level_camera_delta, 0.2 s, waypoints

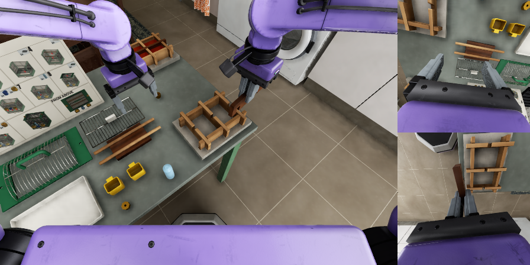R 128 379 333, 1 100 -1, -72 1 69, 11. L -174 413 346, 0 100 1, -79 1 -62, 90. Base. Head 0 60. Camera 632, 0 87 50, 100 0 0

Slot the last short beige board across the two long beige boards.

R422563525501507501489 L436471507500500500504 B500500500 E504498
